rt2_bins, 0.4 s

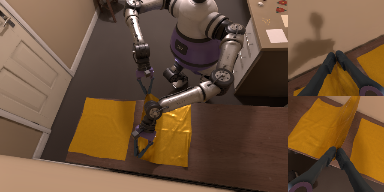R 583 184 975, 39 53 -76, 81 -59 0, 1. L 807 408 978, 75 35 -56, 48 -87 10, 1. Camera 754 577 1688, -17 -47 -87, -79 60 -17

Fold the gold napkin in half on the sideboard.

0 128 128 128 128 128 128 255 128 128 128 128 128 128 255
